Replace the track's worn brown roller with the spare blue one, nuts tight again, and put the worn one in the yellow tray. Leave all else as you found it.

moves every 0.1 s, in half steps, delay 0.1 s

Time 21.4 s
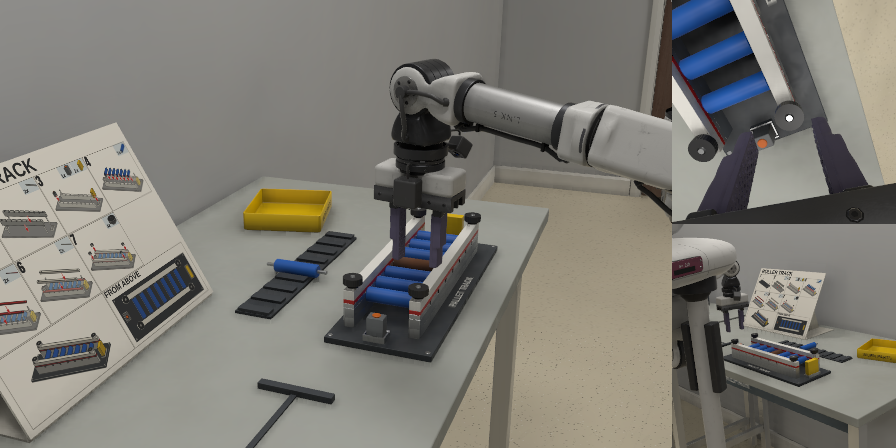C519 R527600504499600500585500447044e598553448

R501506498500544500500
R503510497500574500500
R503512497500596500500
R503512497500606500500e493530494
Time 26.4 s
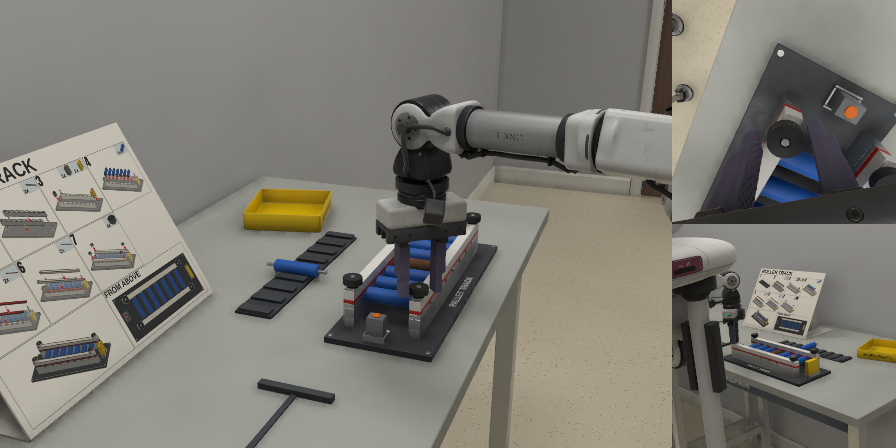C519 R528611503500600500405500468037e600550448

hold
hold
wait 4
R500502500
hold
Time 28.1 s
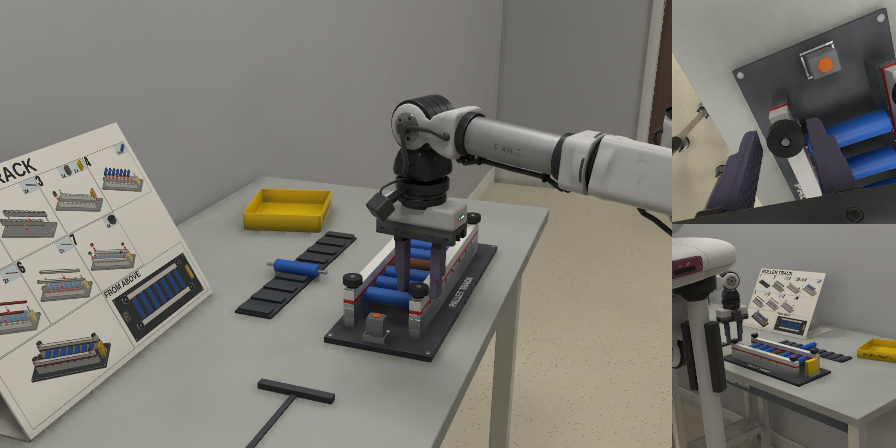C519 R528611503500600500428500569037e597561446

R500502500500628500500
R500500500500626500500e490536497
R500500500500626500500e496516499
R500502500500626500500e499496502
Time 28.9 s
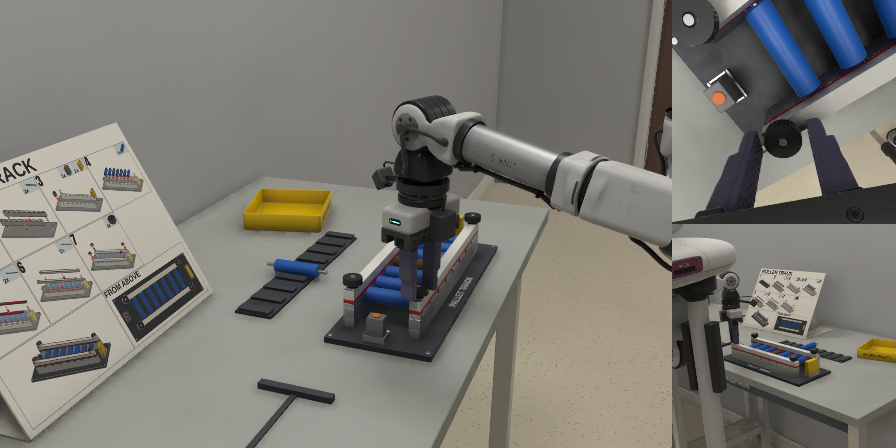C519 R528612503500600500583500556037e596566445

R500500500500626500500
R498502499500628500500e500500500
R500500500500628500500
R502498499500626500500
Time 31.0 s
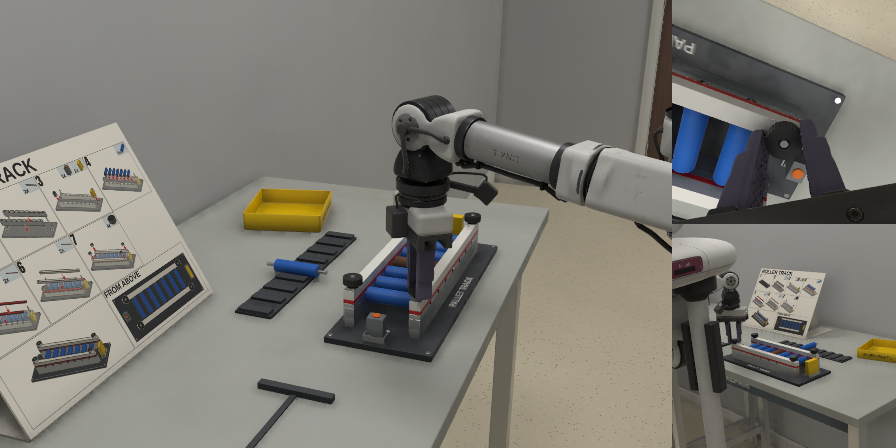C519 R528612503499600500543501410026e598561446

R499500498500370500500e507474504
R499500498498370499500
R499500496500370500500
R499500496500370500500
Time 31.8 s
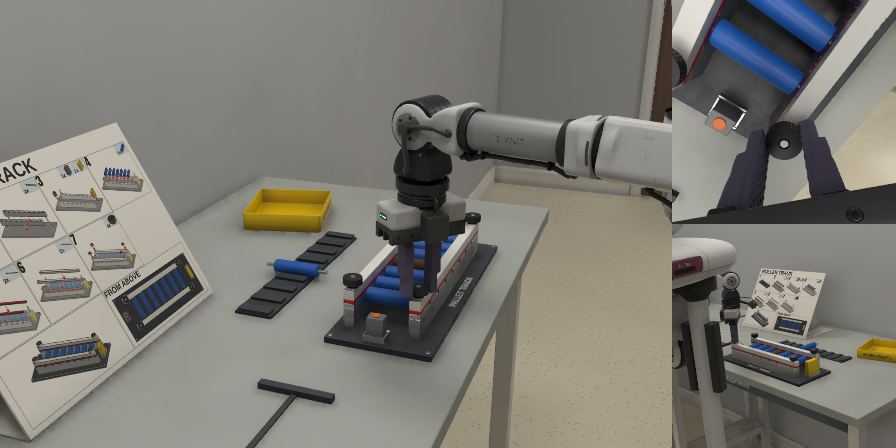C519 R528612504500600500580500560026e599553447

R501500496500370500500e500500500
R501500496500372500500e502496501
R503500497501372498500e501504498
R503500497501370498500e501494502
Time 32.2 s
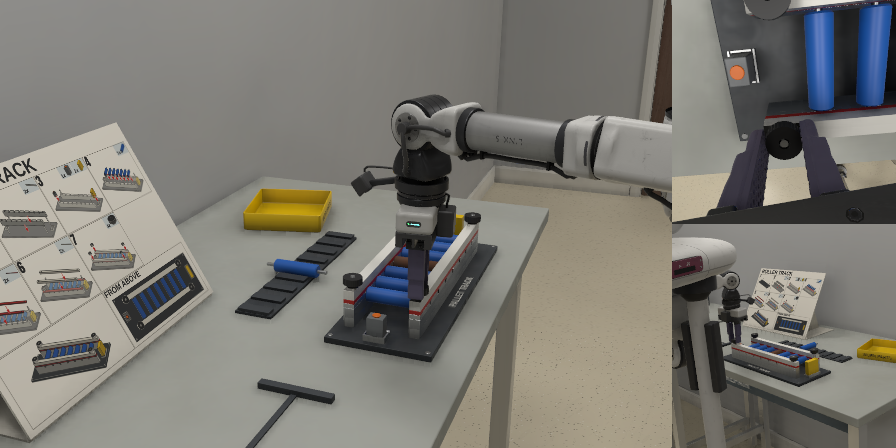C519 R528612503500600500504500600026e599552448

R503500497500370500500e501506498
R502500499500370500500e502498501
R502500499500370500500e501504498
R502500499500370500500e500500500
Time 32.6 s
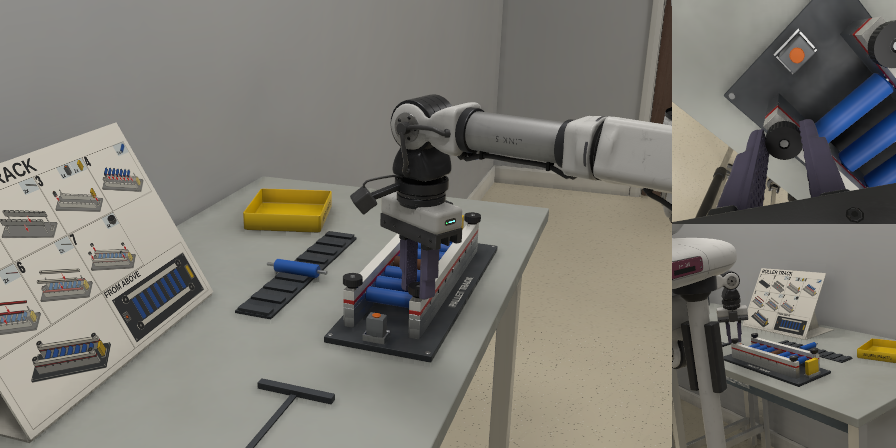C519 R528611503500600500425500566026e599552448

R502500499500372500500e502496501
R502500499500372500500e501504498
R501500498500380500514
R500500500500418500511
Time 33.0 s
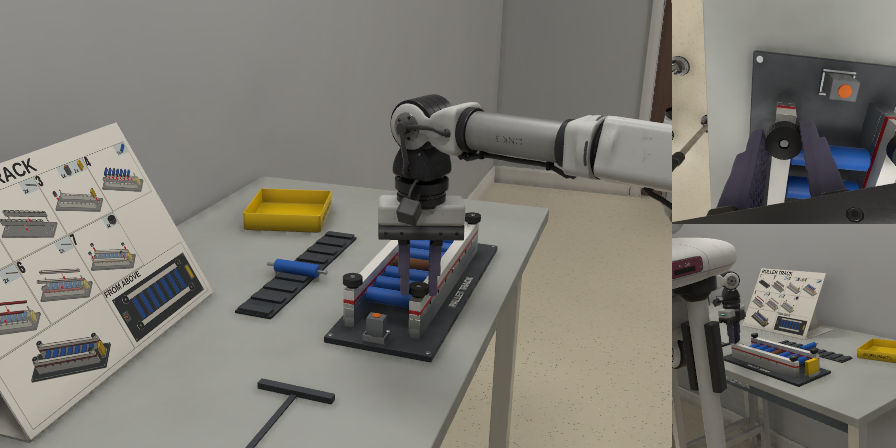C519 R528611503500600500401500485026e599552448

R500500500500460500500
hold
hold
hold
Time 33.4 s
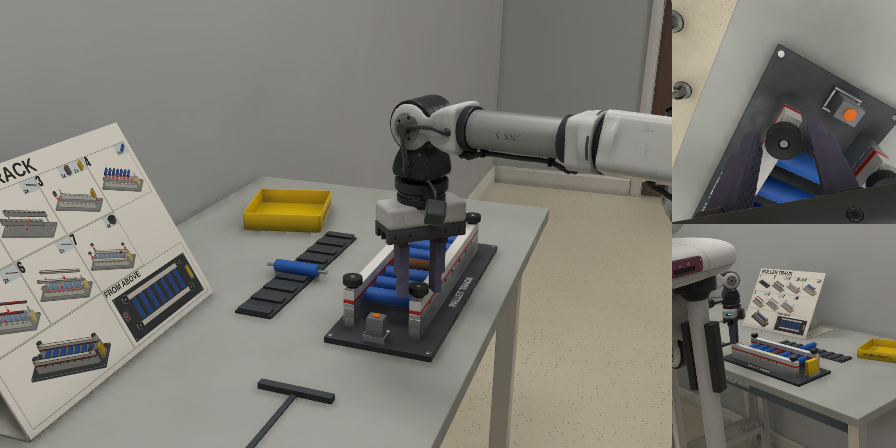C519 R528611503500600500405500468037e600550448

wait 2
R500500500500550500500
R500500500500598500500e493538490
R500502500500626500500
R500500500500626500500
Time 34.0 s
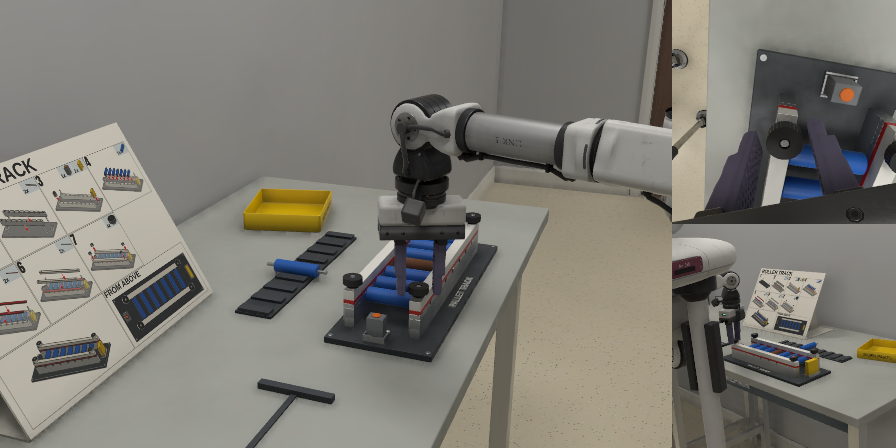C519 R528611503500600500402500521037e599556447

R500500500500628500500
R500500500500628500500
R500502500500628500500
R499500502500626500500
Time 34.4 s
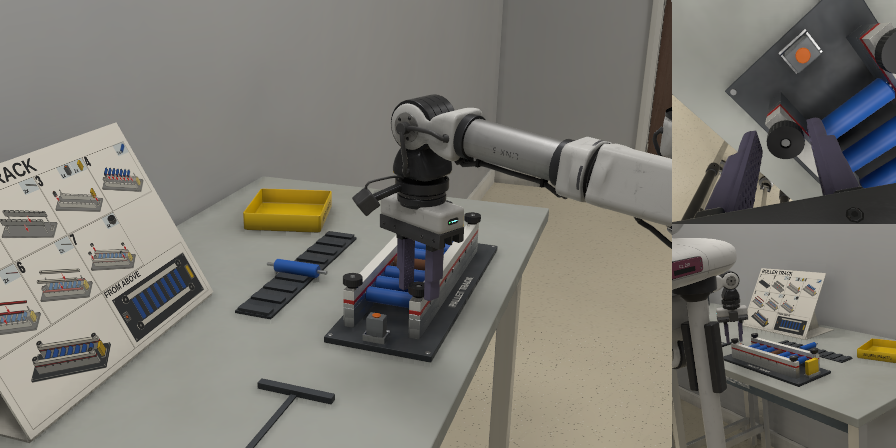C519 R528612503500600500455500589037e597563445

R500500500500626500500e490534497
R500500500500626500500e498506499
R500500500500628500500
R500500500500628500500
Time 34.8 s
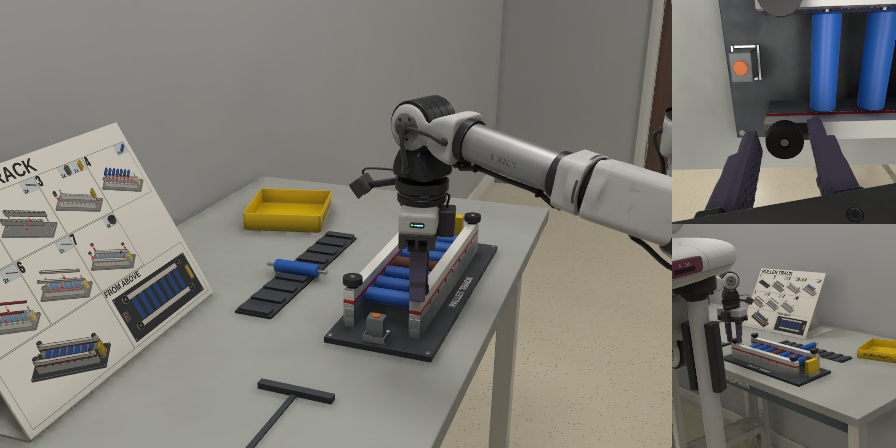C519 R528611503500600500541500591037e596566445

R500502500500628500500e498508499
R500500500500626500500e504486501
R500498500500626500500
R500500500500626500500e498508499
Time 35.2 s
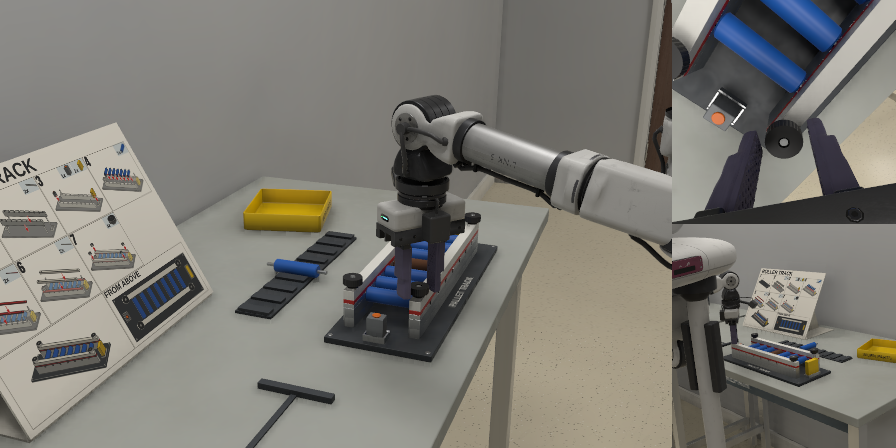C519 R528611503500600499596500526037e596566445

R500502500500628500500e502494501
R500500500500628500500
R500498500500626500500
R500500500500626500500e499494502
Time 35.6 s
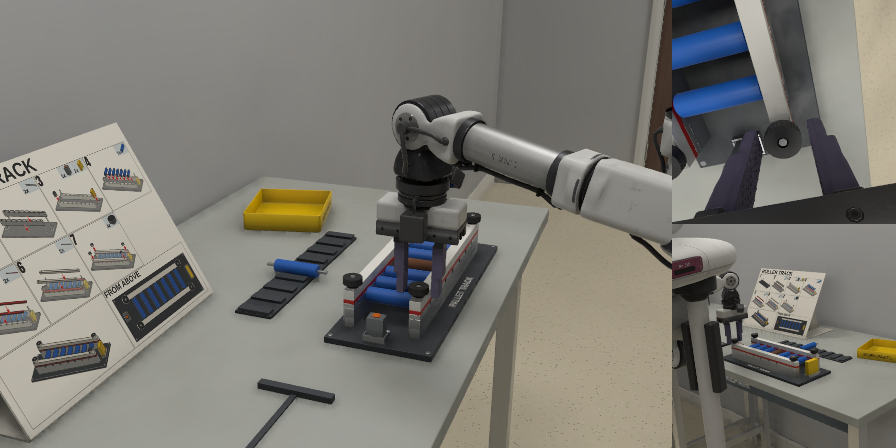C519 R528611503500600500581500442037e596568445

R500500500500628500500
R500500500500628500500
R500500500500628500500e499494502
R500500500500620500482
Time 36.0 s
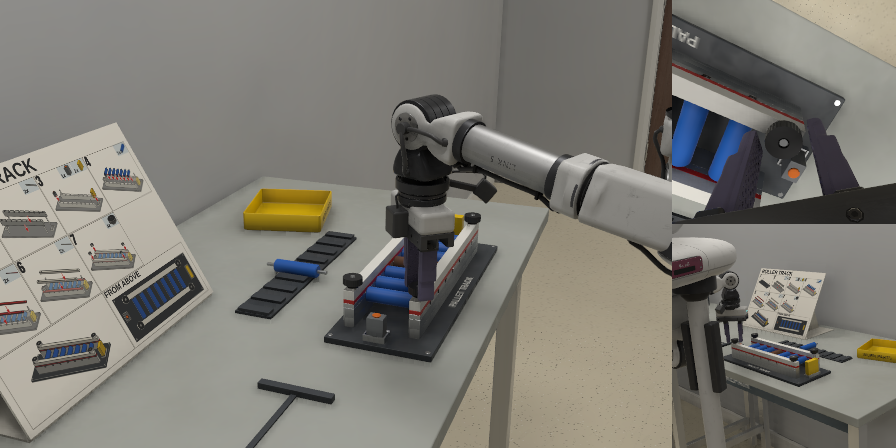C519 R528612503500600501506501400037e596568445

R502498501500580500500
R500500500500536500500
hold
R500500500500502500500
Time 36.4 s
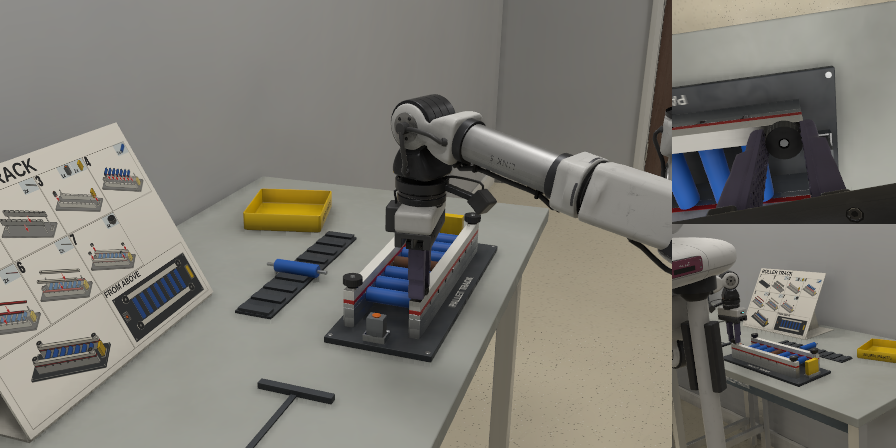C519 R528611503500600501470500405026e596568445

hold
hold
R500500500500500500490
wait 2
R499500498500450500500
R499500498500402500500e510468503
R498500499500374500500
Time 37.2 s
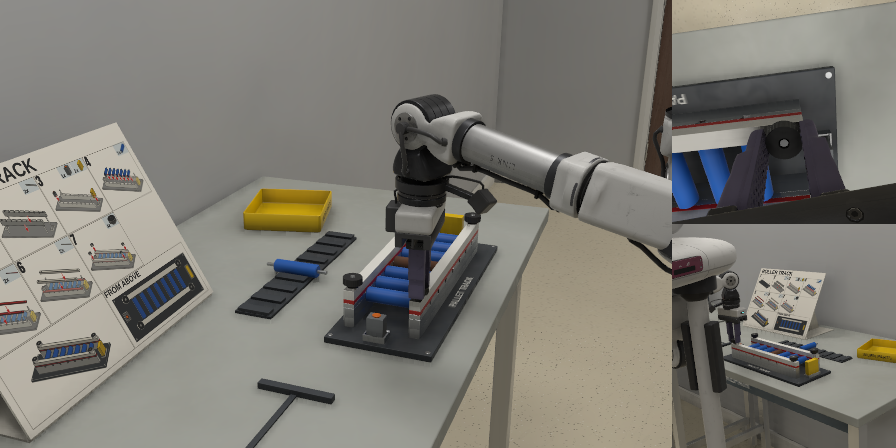C519 R528611503500600501490501401026e597565445

R498500499500372500500
R499500498500372500500
R499500498500372500500
R501500498500370500500
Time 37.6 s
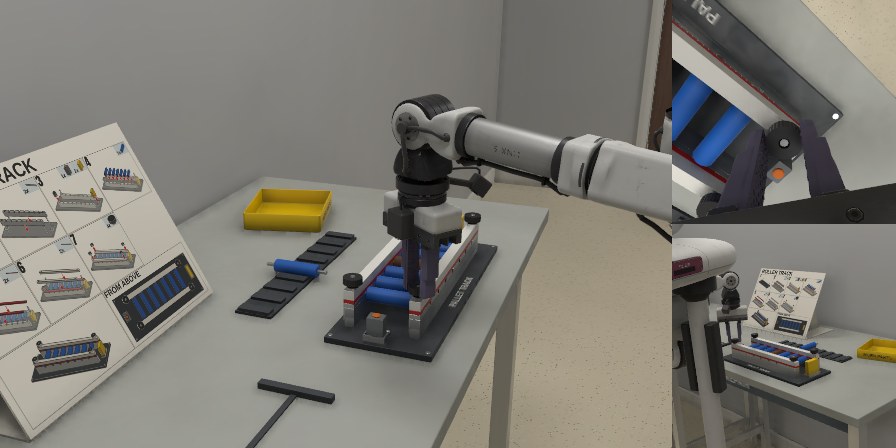C519 R528611503499600500570501428026e599558446

R501500498500370500500
R501500498500372500500e505480506
R501502498500372500500e501490502
R501502498500372500500e500498500
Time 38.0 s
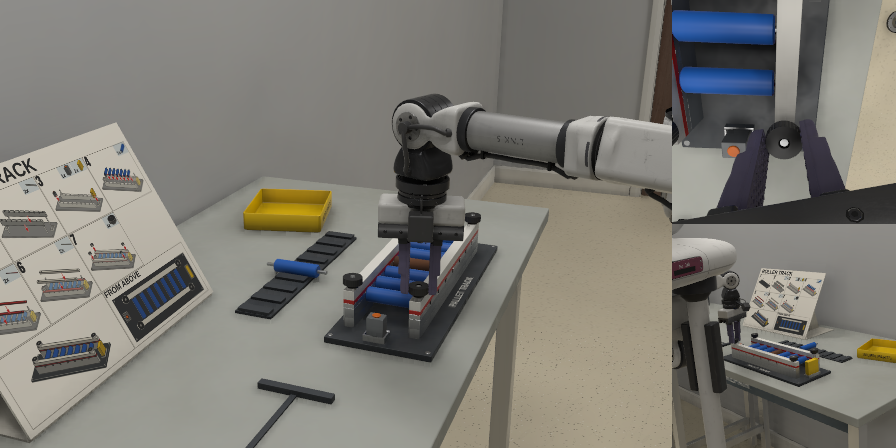C519 R528611503499600500600501509026e600553447

R501500496500372500500e500500500
R503500497501372498500e501494502
R503500497501370498500e500502500
R502500499501370498500e501494502
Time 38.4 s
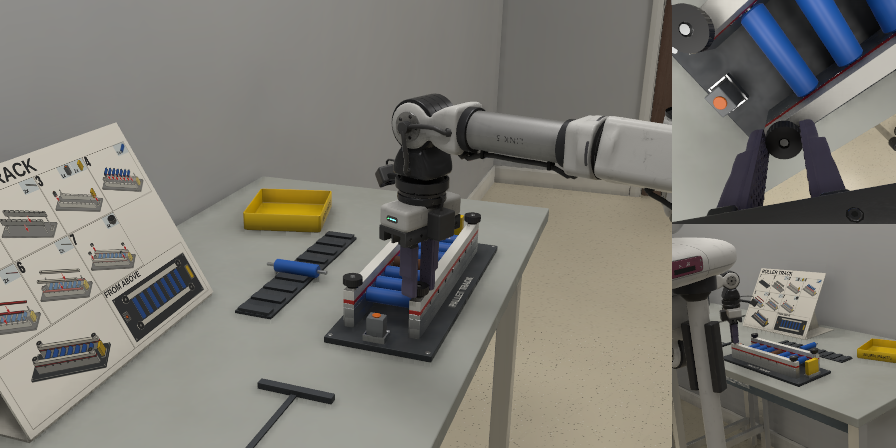C519 R528611503500600500556500583026e600552448

R502500499501372498500e498506499
R502500499500372500500e500498500
R502500499501372498500e498504499
R502500499501372498500e498500501
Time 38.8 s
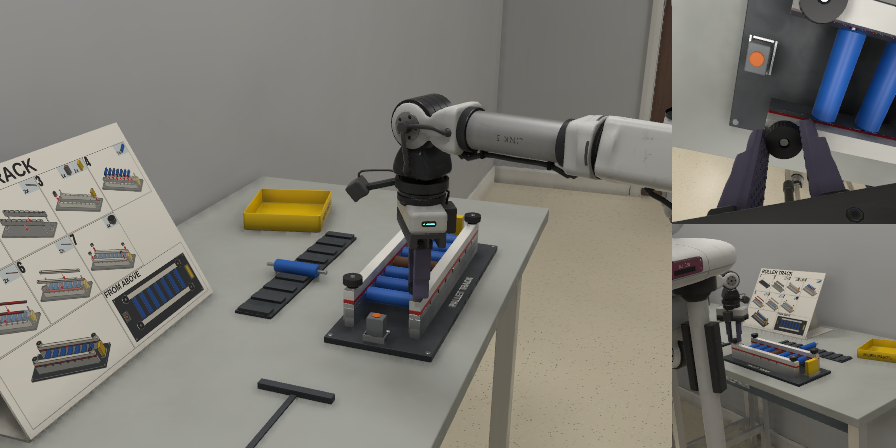C519 R528611503500600500471500596026e600552448

R502500499501372498500e499498502
R502500499500370500500e500502500
R502500499500372500500e501494502
R502500499500372500500e499508498
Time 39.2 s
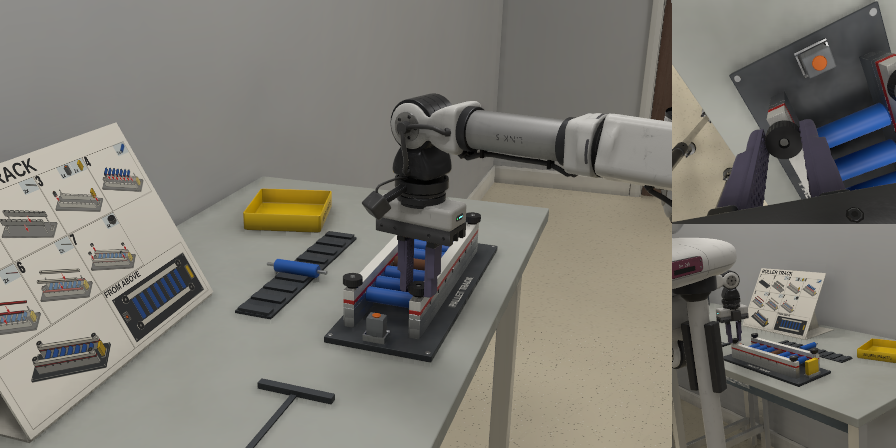C519 R528611503500600500407500537026e600552448

R502500499500380500514
R500502500501418498511
R500502500500462500500
R500502500500490500500
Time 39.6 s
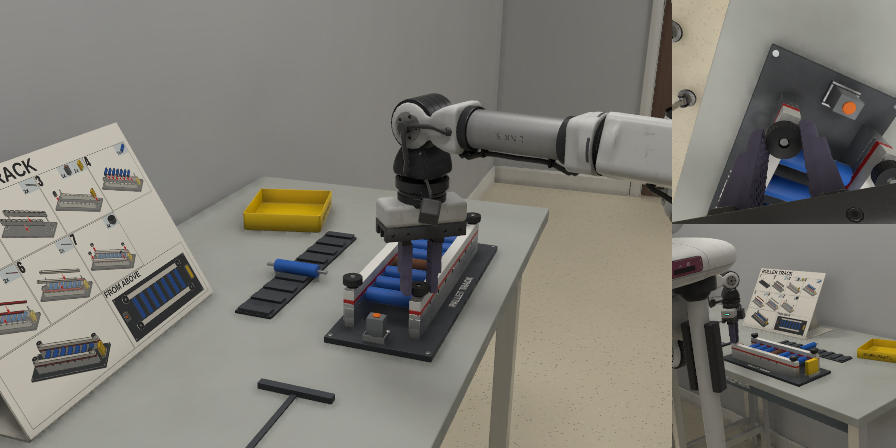C519 R528611503500600501405500470026e600550448

hold
hold
hold
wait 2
R500500500500550500500e493524494
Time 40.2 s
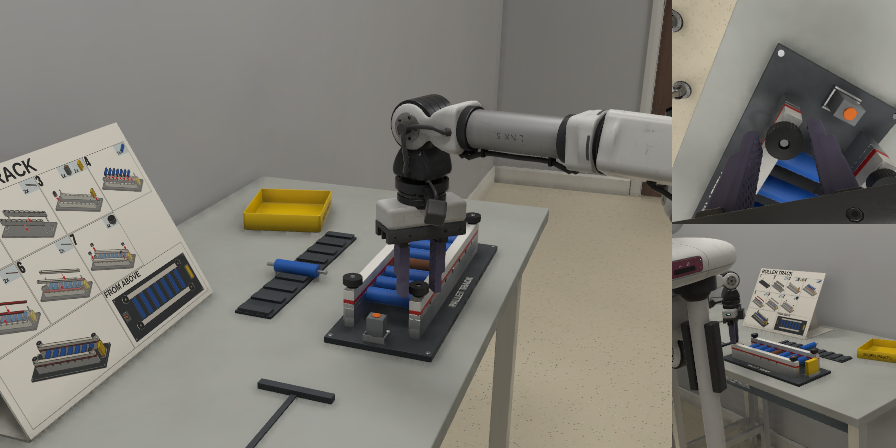C519 R528611503500600501405500468037e600550448

R500500500500598500500
R500500500500626500500
R500498500500626500500
R500500500500628500500
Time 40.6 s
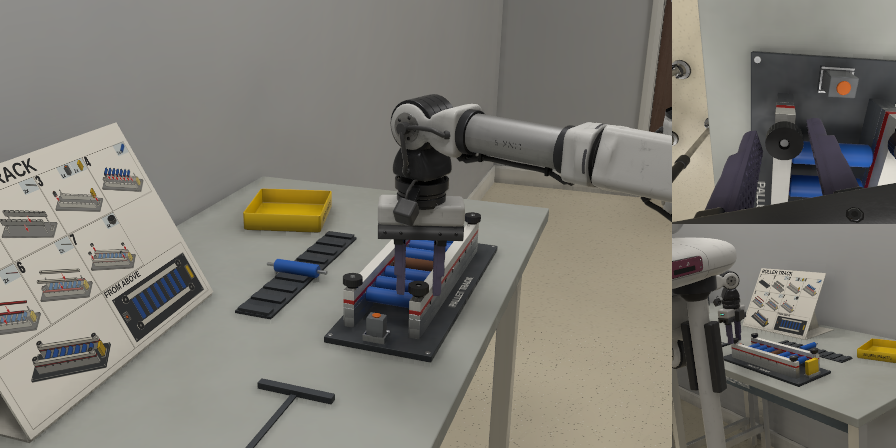C519 R528611503500600501405500532037e598558446

R500500500500628500500
R500502500500628500500e489540495
R500500500500626500500
R500500500500626500500
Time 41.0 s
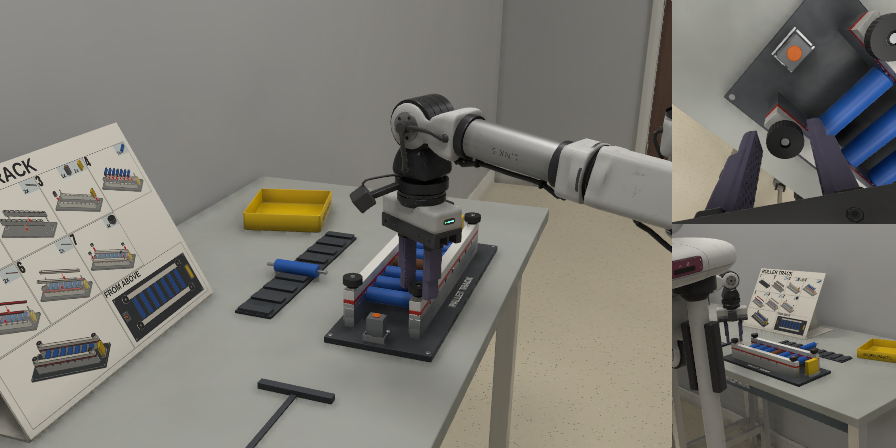C519 R528611503501600500465500594037e596565445

R500500500500626500500e502500499
R499500502500628500500
R500498500499628502500
R500500500500628500500e502494501
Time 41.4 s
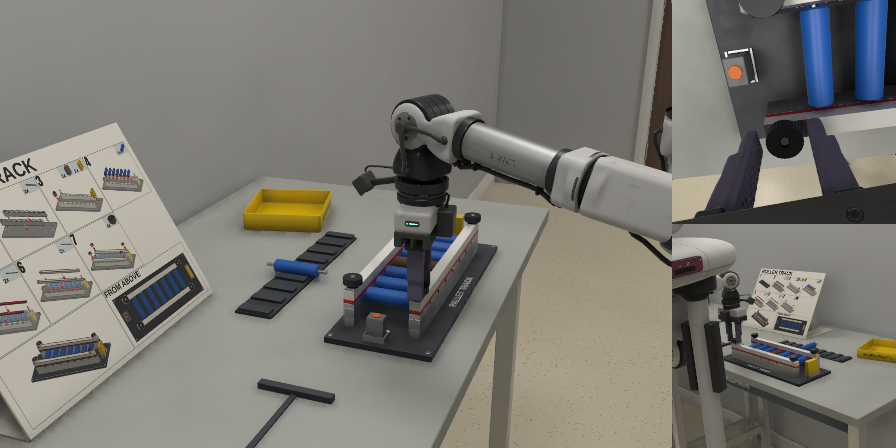C519 R528611503500600499551500586037e596567445

R500500500500626500500
R500500500500626500500
R500500500500626500500e502500499
R501500498500628500500e504488501
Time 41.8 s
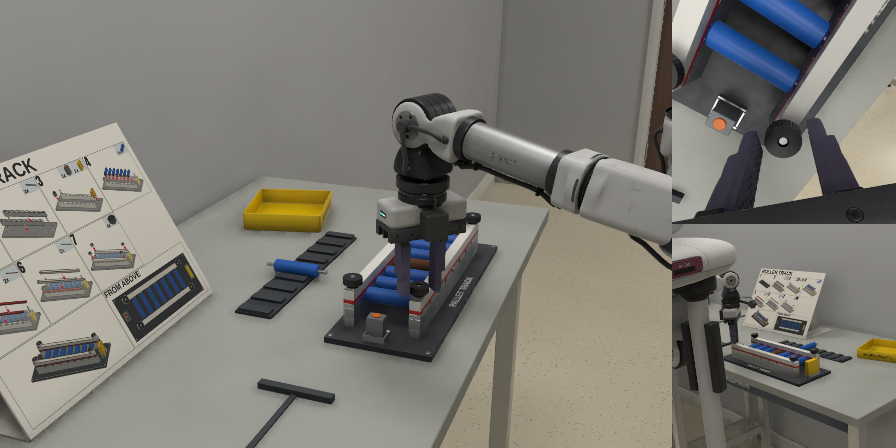C519 R528611503500600500599500516037e596567445

R501498498500628500500
R500500500500628500500e500500500
R498502501500626500500e499492502
R500500500498626499500
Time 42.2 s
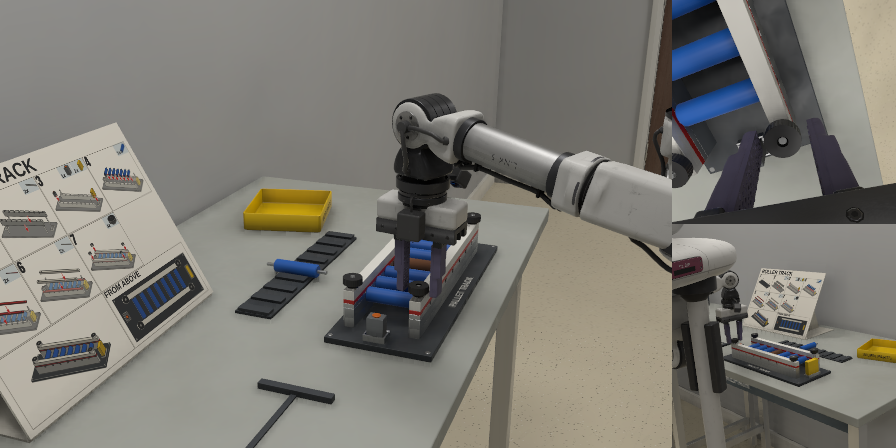C519 R528611503499600500574500433037e596566445

R502500501500626500500e498502501
R500500500500628500500e502492501
R500500500500620500482
R500500500500582500500
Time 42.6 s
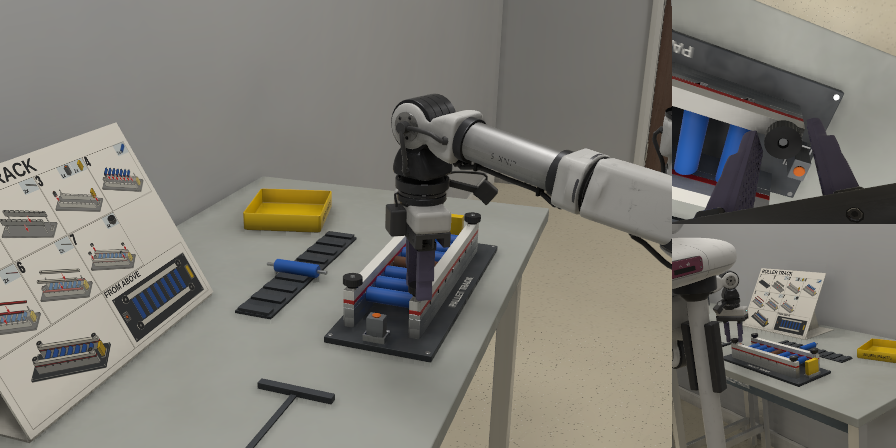C519 R528611503499600500496500400037e596566445

R500502500500538500500
hold
hold
hold
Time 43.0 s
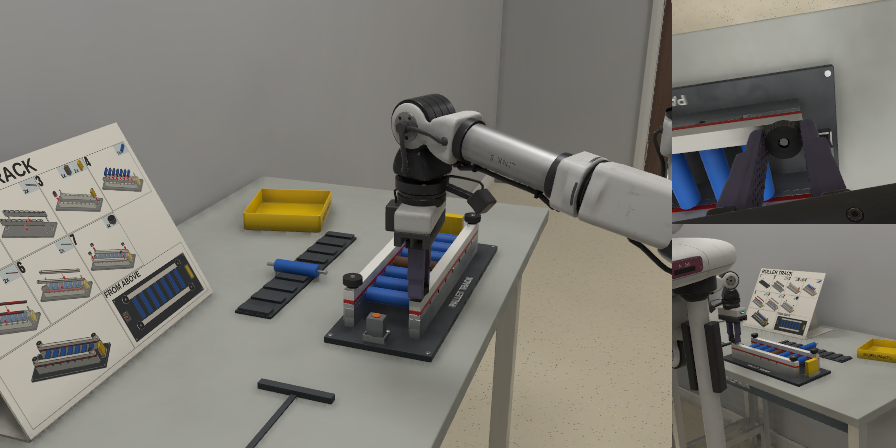C519 R528611503500600501469500405027e596568445

hold
R500500500500450500490
R500500500500402500500
R500500500500376500500
R500500500500374500500
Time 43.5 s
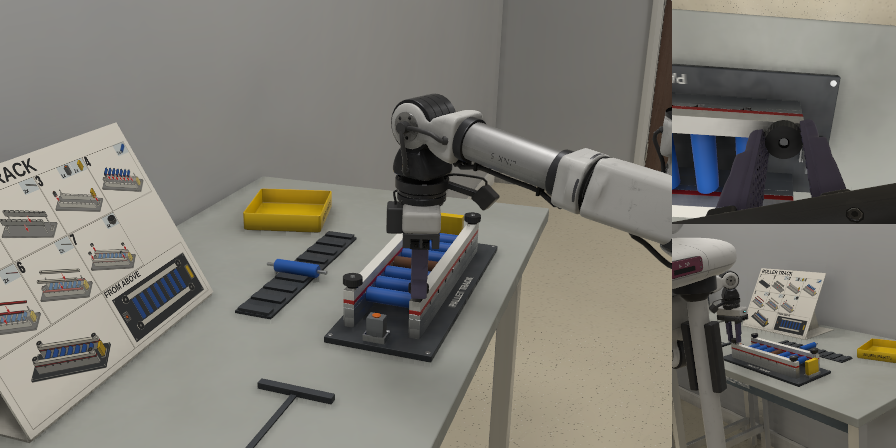C519 R528611503499600500512500401027e597564445

R500500500500372500500
R500500500500372500500
R500500500500372500500
R500500500500372500500
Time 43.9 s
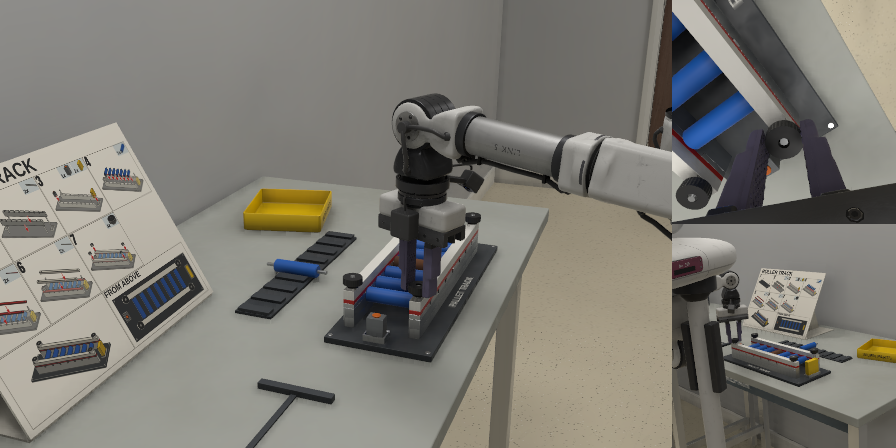C519 R528611503499600500584500446027e599557446

R500500500500374500500
R500502500500374500500e503484505
R500502500500372500500e502494501
R500502500500372500500e497510497
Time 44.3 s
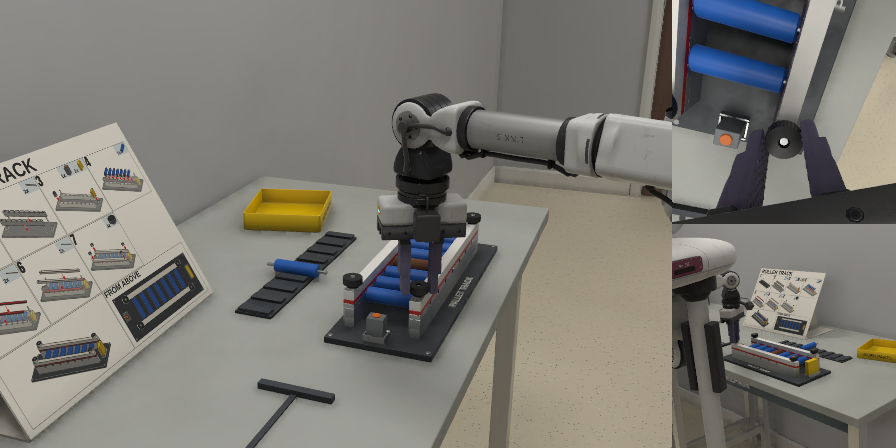C519 R528611503500600499598501521027e600552448

R500502500500372500500
R500502500500374500500e499508498
R500500500500374500500e500502500
R500500500500372500500e499508498
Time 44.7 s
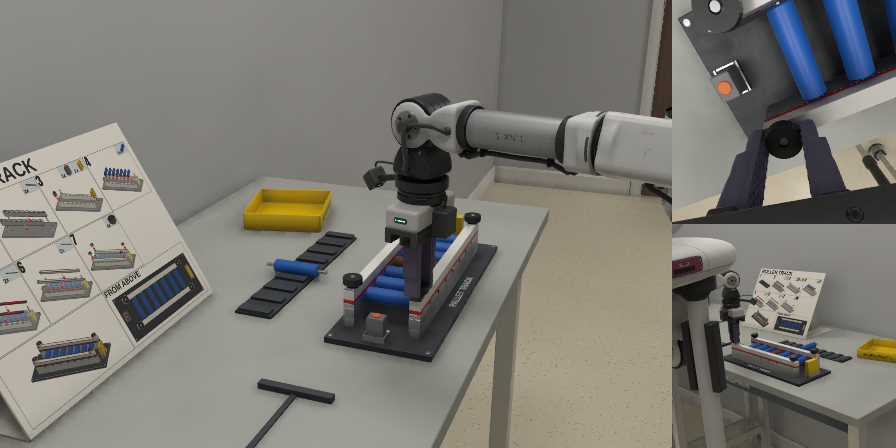C519 R528611503500600499536500593027e599553448

R500500500500372500500e501502498
R501500498500372500500e502498499
R501500498500374500500e502500499
R501500498500372500500e504494501
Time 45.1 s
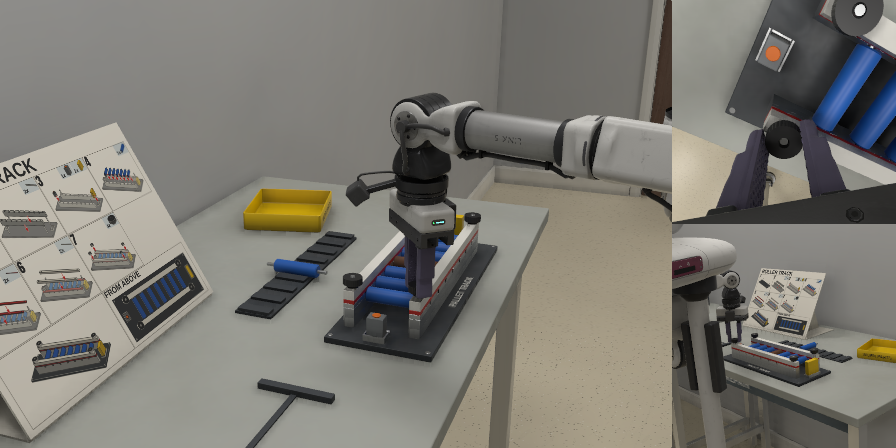C519 R528611503501600500450500587027e599552448

R501500498500372500500e501506498
R501500498500372500500e502498501
R501500498500374500500e502496501
R501500498500380500514e500500500
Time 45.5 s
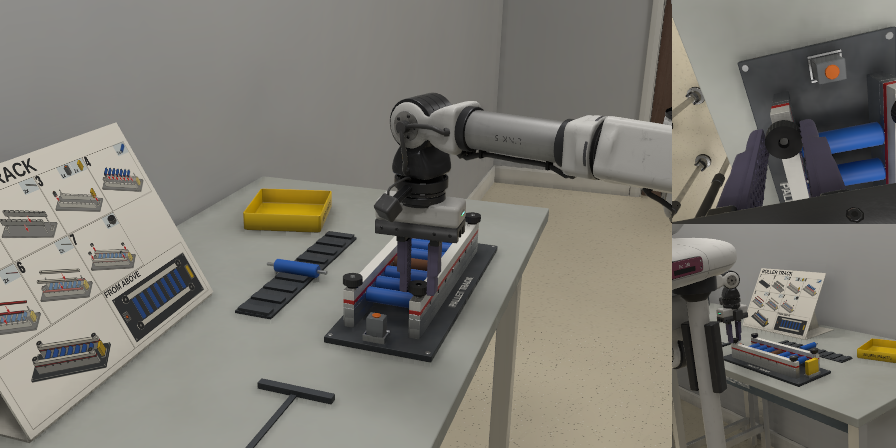C519 R528611503500600501401500516027e599552448

R501500498500418500510
R501500498500462500500
hold
hold
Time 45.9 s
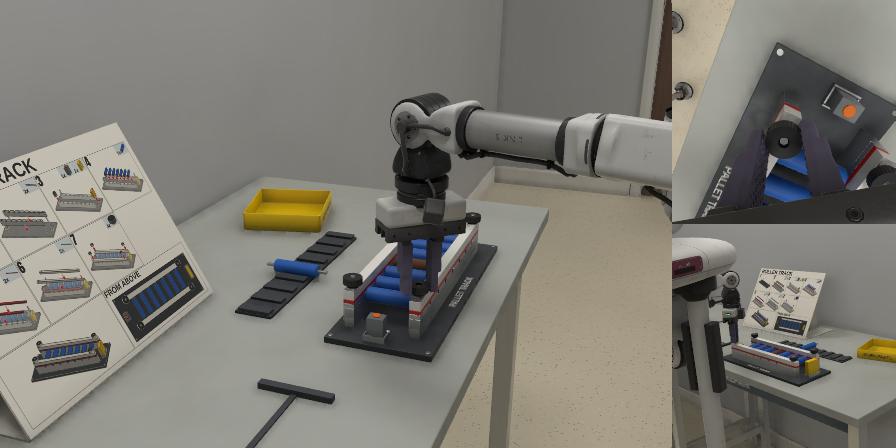C519 R528611503500600501405500468037e600552448

hold
hold
hold
R500500500500548500500
R500500500500598500500
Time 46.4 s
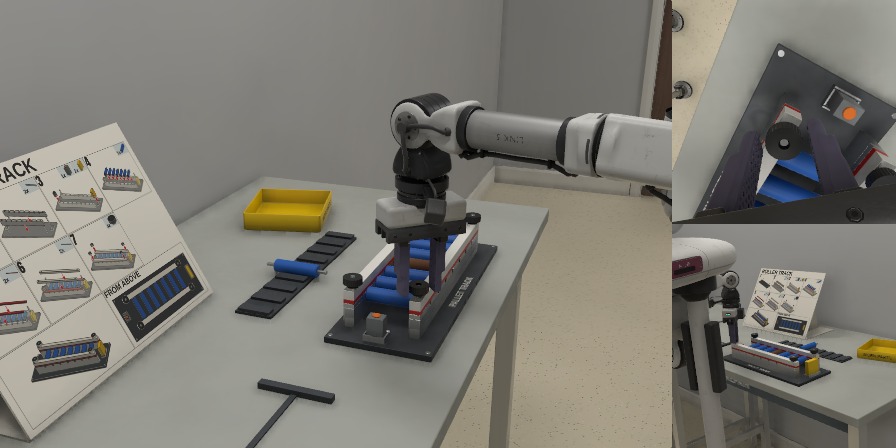C519 R528611503500600501402500478037e600553448

R499500502500626500500e488544490
R500500500500626500500
R500500500500626500500
R500500500500628500500
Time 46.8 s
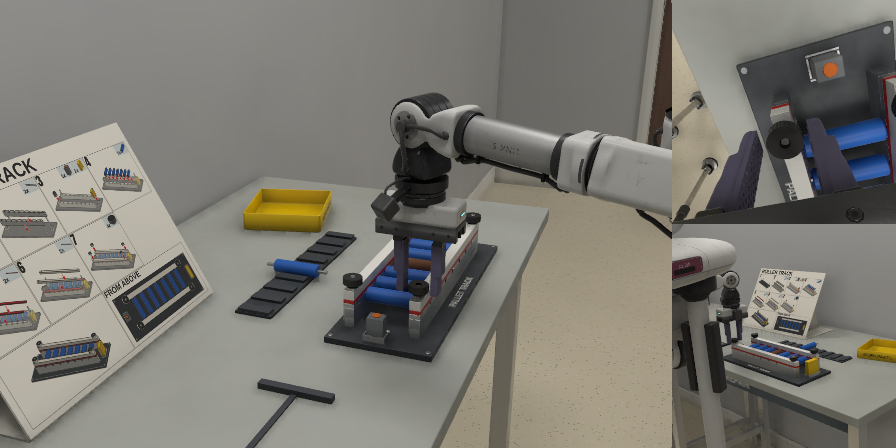C519 R528611503501600500421500561037e597561446

R499500502499628502500
R500500500499628502500
R500500500500626500500e496512499
R500500500500626500500e500500500
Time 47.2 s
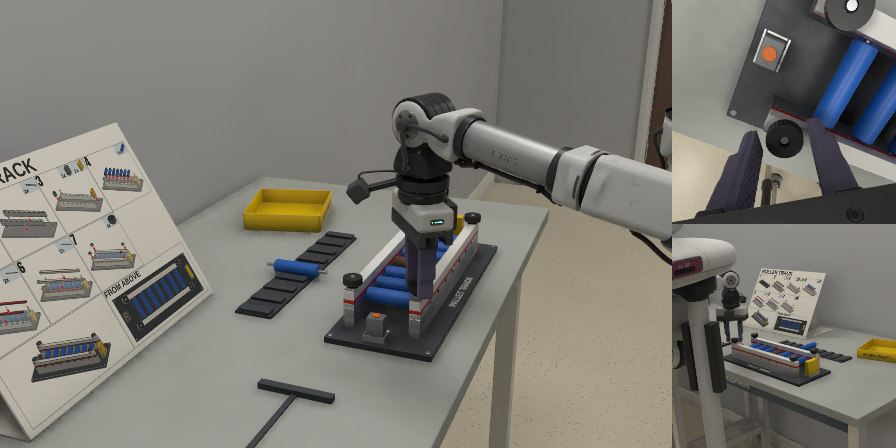C519 R528611503500600500497500600037e596566445

R500500500500626500500
R500502500500628500500e500502500
R500500500500628500500e502494501
R500500500500628500500
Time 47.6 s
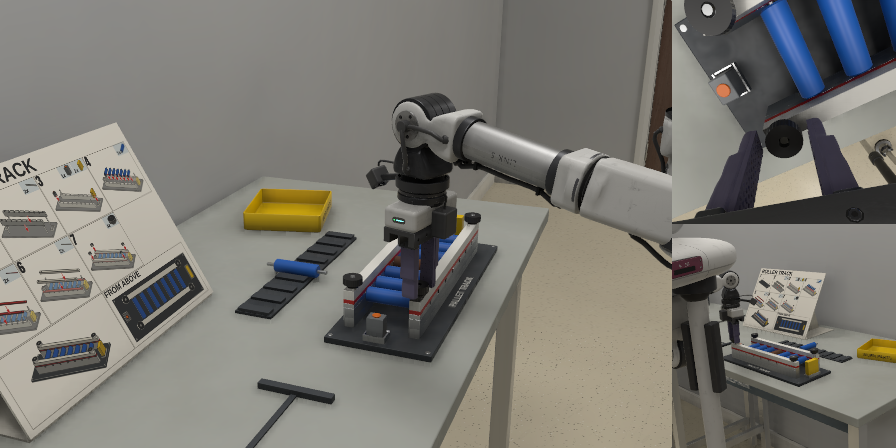C519 R528611503500600499576500565037e596565445

R500500500500626500500e498508499
R500500500500626500500e502494501
R500500500500626500500
R500500500500628500500e498508499
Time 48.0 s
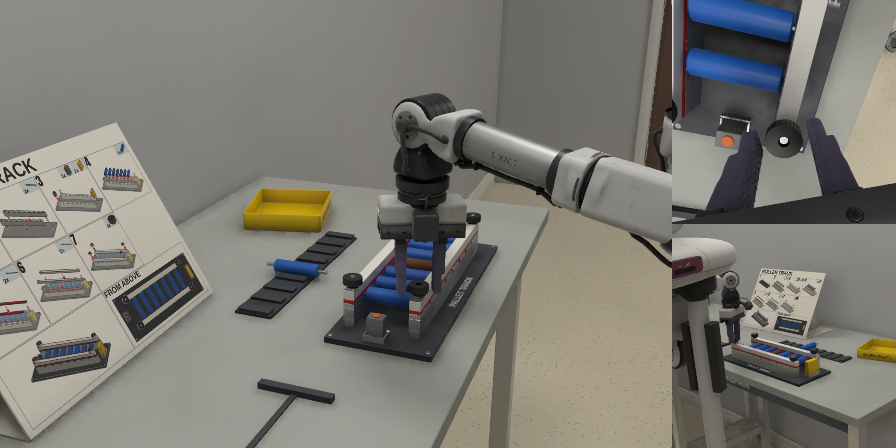C519 R528611503499600500599500483037e596566445

R500502500500628500500e502494501
R501500498500628500500
R502498499500626500500
R500500500500626500500e499494502
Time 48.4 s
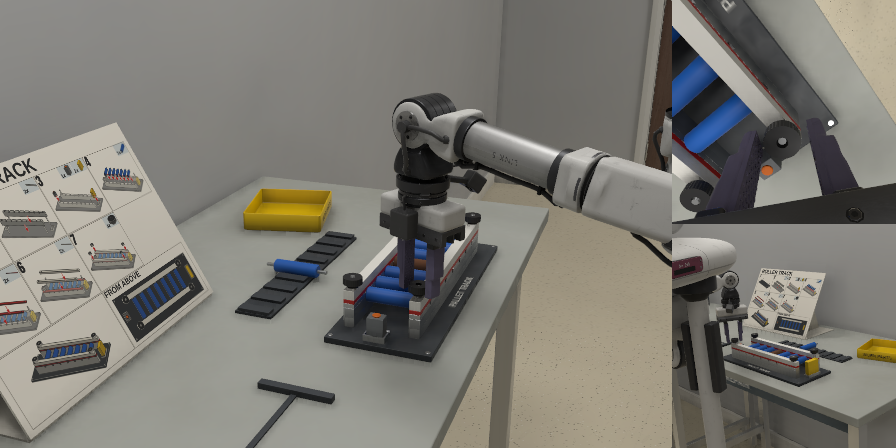C519 R528611503499600501549501413037e596568445

R500500500498628499500
R500500500498620499463
R498500501500582500500
R498502499500538500500
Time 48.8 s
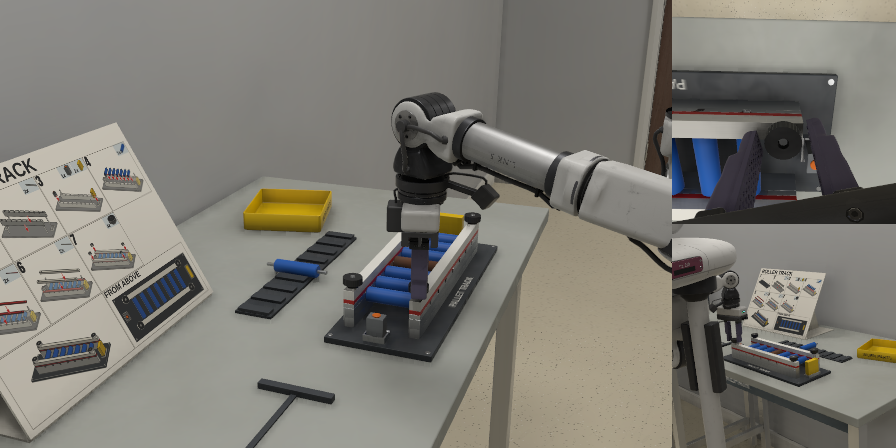C519 R528611503500600500474500404037e595568445

R500500500
hold
hold
hold
hold
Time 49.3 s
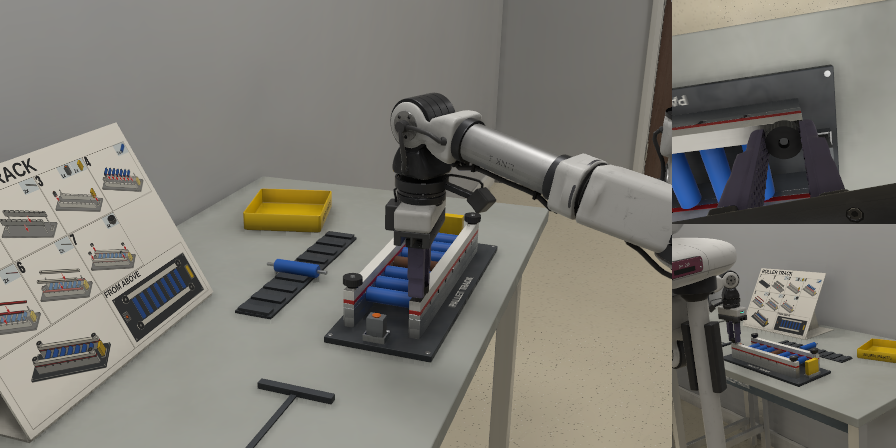C519 R528611503500600500469500405026e595569445

R501500498500450500500
R501500498500400500500
R499500498500372500500
R499500498500370500500
